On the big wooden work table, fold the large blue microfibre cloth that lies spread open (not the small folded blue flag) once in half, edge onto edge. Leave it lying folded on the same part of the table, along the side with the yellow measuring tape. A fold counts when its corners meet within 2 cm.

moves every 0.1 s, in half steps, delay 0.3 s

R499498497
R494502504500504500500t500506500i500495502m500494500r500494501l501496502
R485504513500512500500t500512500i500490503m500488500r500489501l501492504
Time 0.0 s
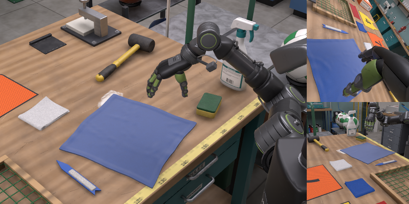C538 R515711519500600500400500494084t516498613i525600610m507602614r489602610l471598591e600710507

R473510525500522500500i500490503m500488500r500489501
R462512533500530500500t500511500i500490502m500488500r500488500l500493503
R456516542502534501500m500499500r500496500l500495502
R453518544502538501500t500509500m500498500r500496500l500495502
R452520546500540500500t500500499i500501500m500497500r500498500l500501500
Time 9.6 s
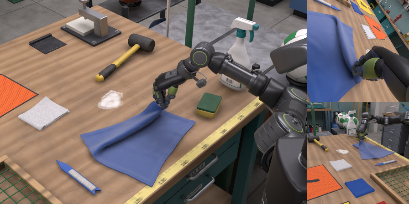C538 R516737537500600501400500500000t517546612i524555611m506560615r489551611l472553598e607711504

R521524488500476500500
R516518490501482498500
R510510493499488497500
hold
hold
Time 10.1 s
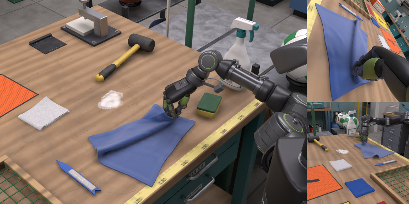C538 R523744533500600500404500473000t517546612i524555611m506560615r489551611l472553598e610713502

hold
hold
hold
R496500498
hold
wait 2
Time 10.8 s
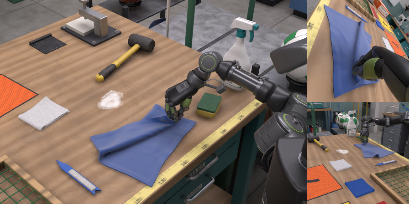C538 R524745533501600499405500469000t517546612i524555611m506560615r489551611l472553598e609713502

hold
Rt500503499i500499500m500499499r500505501l499505501
Rt499491501i501510502m500507500r500515502l499511502
Rt500485501i500516503m500510500r500516500l500517501
Rt500483501m500511500r500517500l501515501
Rt500487501
Rt499493500l500507500
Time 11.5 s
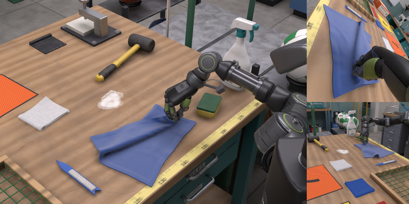C538 R524745533501600499405500469012t517538613i525565613m506566614r489561613l471564600e609713502

Rm500501500r500504500
Rt500499500l500502500
hold
R499494497t500497500i500504500m500503500r500504500l500504499
R494476495502506501500t500497500m500504500r500504500e498504499
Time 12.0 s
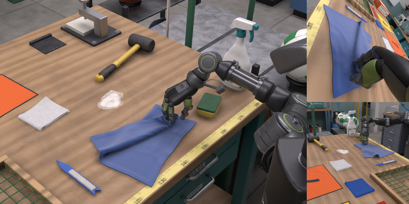C538 R524745533501600499405500469026t516529613i525571614m506572614r489571612l472572599e609713502

R482454492502512501500t500497500i500504500
R461442484500518500500
R437444475500522500500
R413454468500526500500
R398466464500528500500
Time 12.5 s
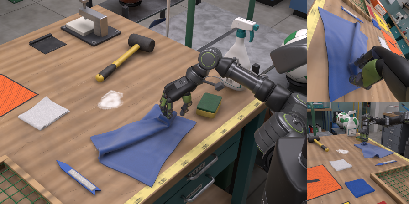C538 R521738532500600500403500476032t516526613i524572614m506575614r489575612l472573599e608712503

R391480458500528500500
R390492457502528501500
R391504460501528503500
R392512461501528503500
R392524461501528503500
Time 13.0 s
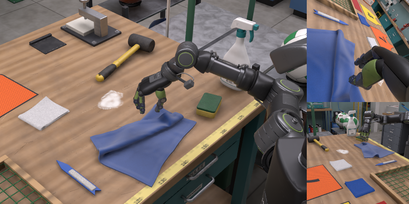C538 R496731523501600500400501500032t516525613i524572614m506575614r489575612l472573599e594703511

R398532464502528501500
R411538468502526501500
R430538474501522503500
R451536482501516503500
R470528488501512503500
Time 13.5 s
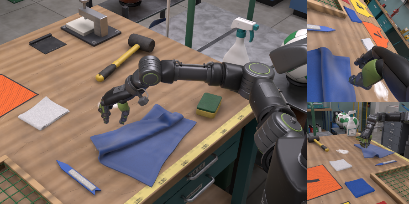C538 R470737514501600500403501523032t516525613i524572614m506575614r489575612l472573599e573693513

R486516496
hold
hold
hold
hold
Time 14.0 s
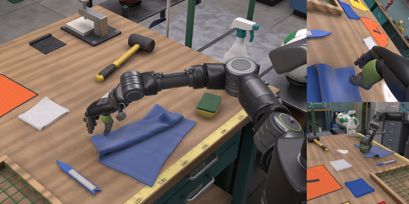C538 R463743512500600500405500532032t516525613i524572614m506575614r489575612l472573599e565690512

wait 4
R502500496
R501510498
R501522498
R500528500501500498500
R501528498
R501524498
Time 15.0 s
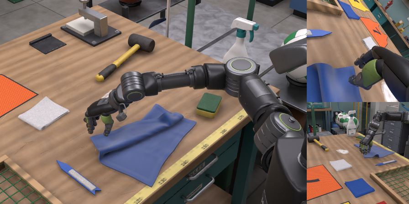C538 R463744512500600500405500531032t516525613i524572614m506575614r489575612l472573599e565690512

R503518499
R503512499
R503510499
Ri501504500
Rt500502500i501501500m500497500r500498499l500501500
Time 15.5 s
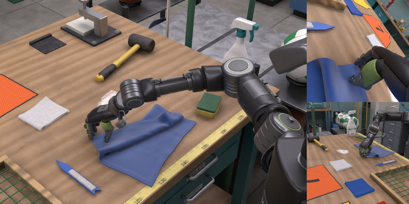C538 R463750512500600500405500531032t516525613i524572614m506575614r489575612l472573599e564691512

R503508499t501505500i500496500m500499500r500493499l500496500
R505506498t501510498i500493500m500497500
R508506497t502515496i499492499m500497499r500494500l500495500
R508506497t502514496i500493499m500496499r500496500
R508506497t501511497i500495499m500496499r500496500l500497500
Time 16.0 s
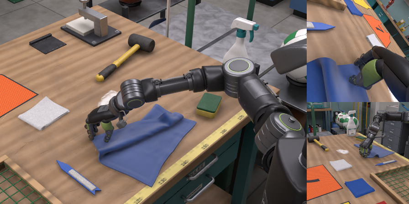C538 R463750512500600500405500531027t516528613i525569614m506574614r489570611l472570599e565691512

R508504497i500496499m500496500l500497500
R508504497r500497500
R508504497t500503500i500497499m500497500r500497500l500497500
R509504495
R509506495
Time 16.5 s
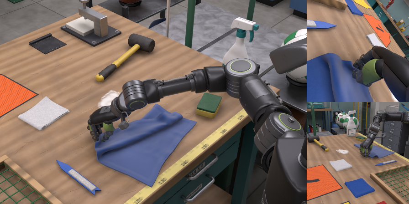C538 R465750511500600500405500531007t517542609i524562612m506568613r489565611l472566599e566691512

R511506496t500503499i500496499m500498500r500498500l500498500
R510506498
R510506498
R508506497m500498500
R508506497i499495499r500499500
